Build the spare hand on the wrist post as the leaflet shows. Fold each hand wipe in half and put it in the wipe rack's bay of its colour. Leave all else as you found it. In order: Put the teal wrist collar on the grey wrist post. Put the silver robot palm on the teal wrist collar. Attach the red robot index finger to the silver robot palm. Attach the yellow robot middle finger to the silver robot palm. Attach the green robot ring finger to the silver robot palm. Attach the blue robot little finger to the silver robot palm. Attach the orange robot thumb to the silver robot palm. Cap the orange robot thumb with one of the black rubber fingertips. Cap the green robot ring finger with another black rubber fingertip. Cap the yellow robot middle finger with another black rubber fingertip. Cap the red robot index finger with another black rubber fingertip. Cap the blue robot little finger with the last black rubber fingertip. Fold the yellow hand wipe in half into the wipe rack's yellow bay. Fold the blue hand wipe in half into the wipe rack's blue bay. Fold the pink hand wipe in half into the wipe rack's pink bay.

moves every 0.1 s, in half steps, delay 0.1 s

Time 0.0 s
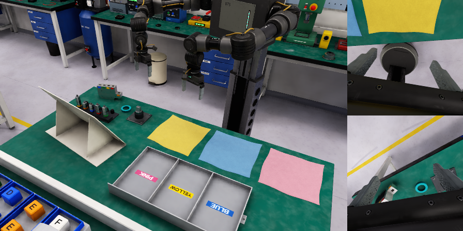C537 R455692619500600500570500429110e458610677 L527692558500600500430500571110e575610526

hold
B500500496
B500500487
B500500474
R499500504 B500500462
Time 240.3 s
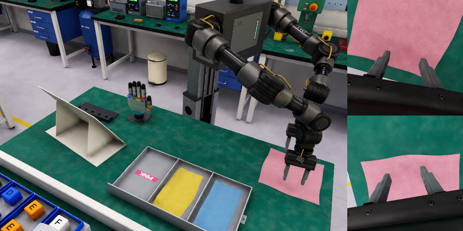C537 R628724436490596476408500539060e586625461 L645720475490597476408500540060e677626541

R500526502500514500500 L524536500500514500500e498512502
R500524502 L516536501e492514501
R500520500 L508532501e490518500
R500514500 L502526500
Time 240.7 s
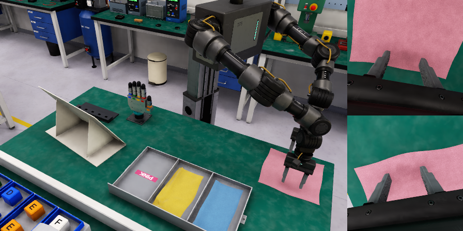C537 R628729436487597477412500547060e588629465 L649727475488597477412500547060e676629541

R500512502 L502518502
L500508500
L500504500
hold
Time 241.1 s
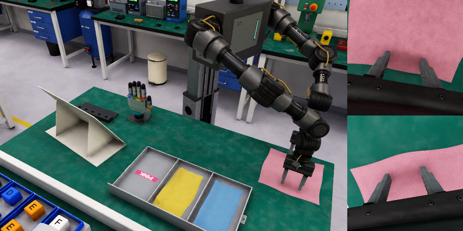C537 R628731436488597477412500547060e588630466 L649731475488597477412500547060e675631541

hold
hold
R500502500 L500502500
R500504500 L500504500
R500506502 L500506502
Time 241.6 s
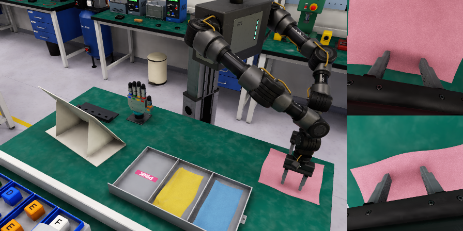C537 R628731436488597477412500547060e588631466 L649731475488597477412500547060e675631541

R500506500 L500506500
R500506500 L500506500
R500506502 L500504500
R500506502 L500504500
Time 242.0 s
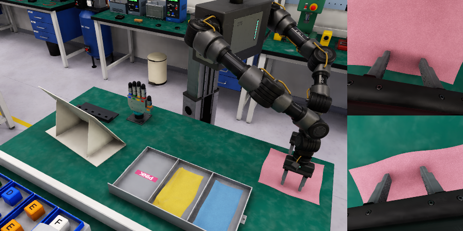C537 R628733436488597477412500547060e589632467 L649732475488597477412500547060e674632541

R500504500500502500492 L500504500500500500492
R500502500 L500504500
R500504500
L500502500
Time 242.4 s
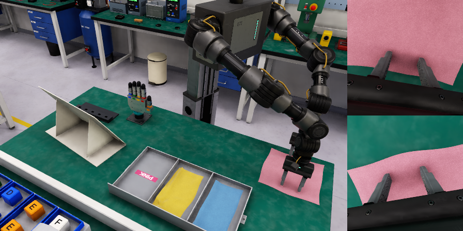C537 R628733436487597477412500548052e589632468 L649733475488597477412500547053e674632541

R500504500500500500490 L500504500500500500490
R500504500500500500490 L500506500500500500490
R500506500
hold
